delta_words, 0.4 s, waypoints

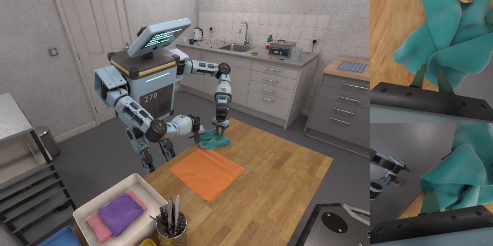R 54 884 1129, 16 97 20, 97 -19 17, 0. L 214 862 1176, -1 100 0, -78 -1 63, 30. Base. Camera 1651, -2 54 84, 100 4 0

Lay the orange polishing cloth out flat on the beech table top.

R left 2 up 16 near 5 cw 2 open 15 L right 1 up 20 near 3 cw 1 open 6 B500500500
